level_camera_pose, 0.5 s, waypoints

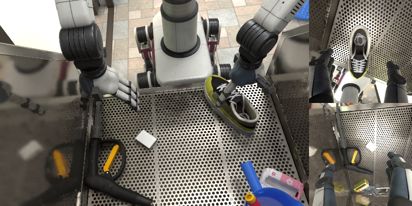R -186 605 394, 0 100 0, 100 0 5, 126, tips 0 -75 145, 23 74 147, 0 74 147, -23 74 147. L 195 710 473, 0 100 1, -90 0 -43, 126, tips 0 76 145, 23 -74 147, 0 -74 147, -23 -74 147. Camera 986, -9 84 54, 99 10 0
R453651348500600500600500505126t500500500i500500500m500500500r500500500 L549677368500600501410500457126t500500500i500500500m500500500r500500500

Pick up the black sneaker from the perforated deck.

R453651349 L549689369500600500410500457113t500488500i500512500m500512500r500512500
